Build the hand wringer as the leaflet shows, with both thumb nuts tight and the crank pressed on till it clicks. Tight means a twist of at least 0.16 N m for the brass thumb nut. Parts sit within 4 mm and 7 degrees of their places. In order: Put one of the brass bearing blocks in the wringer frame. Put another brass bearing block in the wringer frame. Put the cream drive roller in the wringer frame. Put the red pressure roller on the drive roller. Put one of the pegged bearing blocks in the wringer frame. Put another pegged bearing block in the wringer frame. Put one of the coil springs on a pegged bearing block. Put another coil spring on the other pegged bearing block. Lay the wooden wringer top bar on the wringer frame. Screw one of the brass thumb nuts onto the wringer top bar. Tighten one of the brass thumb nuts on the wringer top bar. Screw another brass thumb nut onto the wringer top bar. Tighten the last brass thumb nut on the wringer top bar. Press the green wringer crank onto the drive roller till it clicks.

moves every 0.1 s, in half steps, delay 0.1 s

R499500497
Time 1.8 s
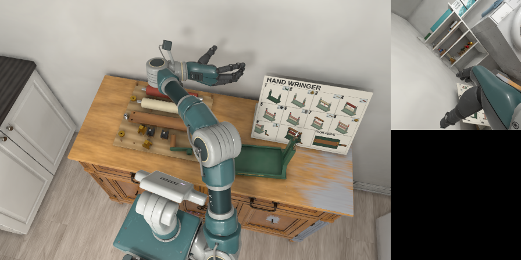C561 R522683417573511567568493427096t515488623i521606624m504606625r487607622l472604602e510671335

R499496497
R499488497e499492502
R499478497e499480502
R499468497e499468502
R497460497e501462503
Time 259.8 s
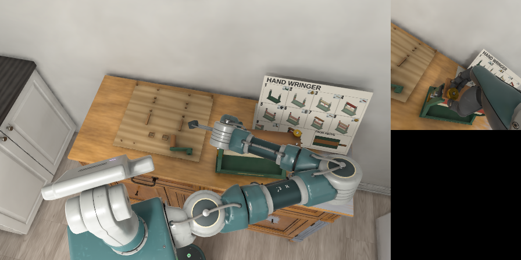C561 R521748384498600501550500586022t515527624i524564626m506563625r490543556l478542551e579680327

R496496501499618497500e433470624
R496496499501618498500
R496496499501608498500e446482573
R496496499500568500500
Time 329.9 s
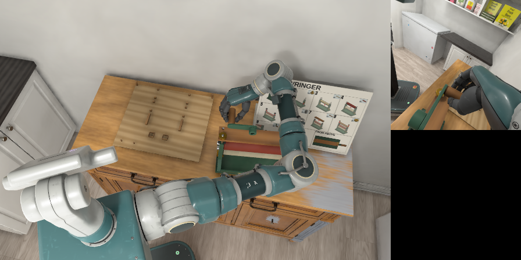C561 R533732391481595474402481503019t516530624i521564625m504563625r487561621l472561609e567697326

B479463501
B481467501
B484472501
B487477501
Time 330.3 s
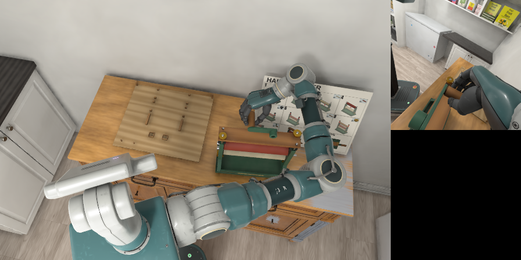C561 R548732388481595474402481502019t516530624i521564625m504563625r488562622l472561609e582697323

B490483500
B493489500
hold
hold
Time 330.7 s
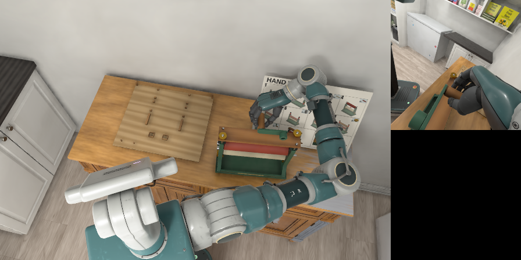C561 R554732386481595474402481502019t516530624i521564625m504563625r488562622l472561609e588697321

hold
R512498489504510501500e503520478 B500500500
R532496478509520505500e503542455
R550496467512528508500
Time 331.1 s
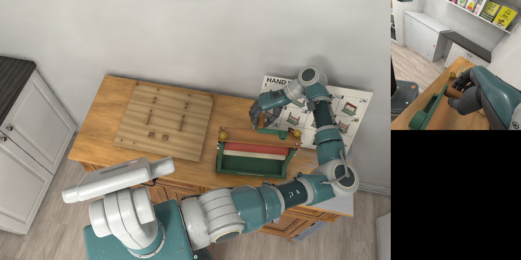C561 R556732386479595478402480508019t516530624i521564625m504563625r488562622l472561609e588701317

R555494465514532509500
R556494467512536508500
R559494470512536508500
R563498473512536510500
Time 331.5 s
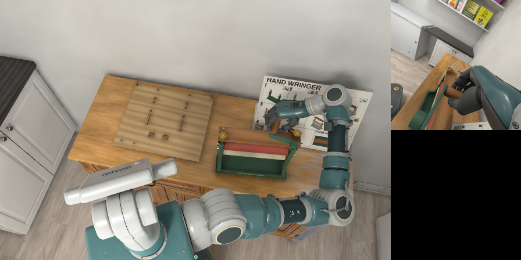C561 R568731380469595493408472529019t516530624i521564625m504563625r488562622l472561609e587714304

R566502474512536510500
R570506478510536509500e489526461
R570510482507536511500e491518468
R571516488507536511500e493516477
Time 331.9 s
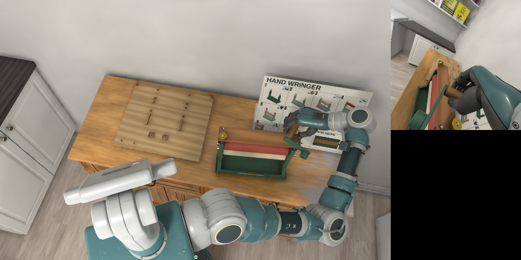C561 R582733376462592508421463548019t516530624i521564625m504563625r488562622l472561609e584721295

R571522495507536511500e492516485
R571530501507538511500e494512492
R571536507505538510500
R567544512503538509500
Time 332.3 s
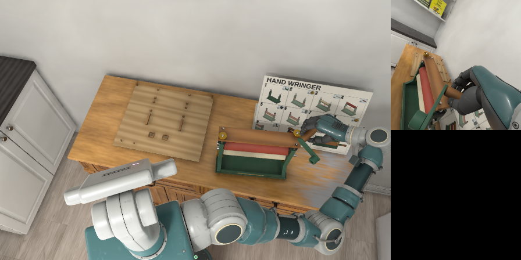C561 R597739376458588523439454565019t516530624i521564625m504563625r488562622l472561609e582724292

R566550518503538509500i499480493r501494498
R562558523501538509500
R557562526500538508500
R552570529498538506500
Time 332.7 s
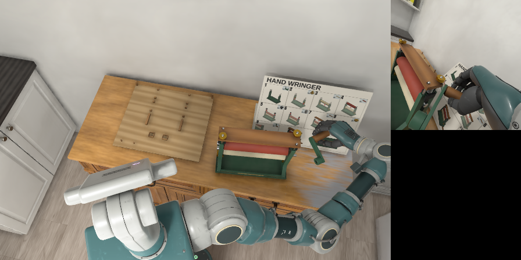C561 R610750381459585534461450578019t516530624i522564625m504563625r488562622l472561609e580727295

R548576534496540505500
R543582538494540505500
R534588540495540503500
R517590541494538500500
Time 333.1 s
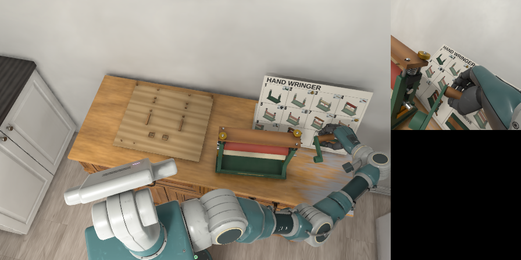C561 R620767389466584542486451586019t516530624i522564625m504563625r488562622l472561609e577730301

R494588540492536500500
R470560530494526500500e468536494
R450528518496516499500
R458502506499508497500
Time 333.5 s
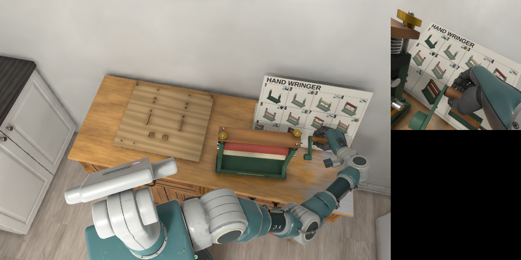C561 R616780395473586543503456590019t516530624i522564625m504563625r488562622l472561609e571738299

R477498501
hold
hold
R498496499
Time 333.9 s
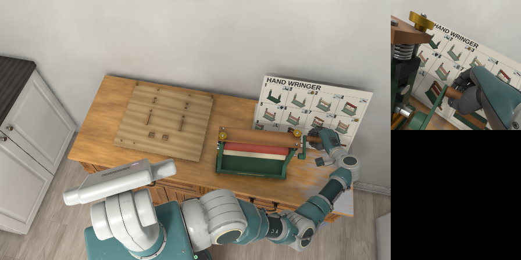C561 R614781396474586544504456590019t516530624i522564625m504563625r488562622l472561609e569739297

hold
hold
R496496499
hold
R497496501
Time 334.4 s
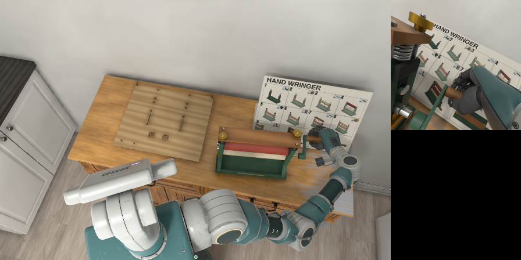C561 R614780396474586544504456590019t516530624i522564625m504563625r488562622l472561609e569739297

hold
hold
R497498497
R495498496499500502500
R492500500501498504500
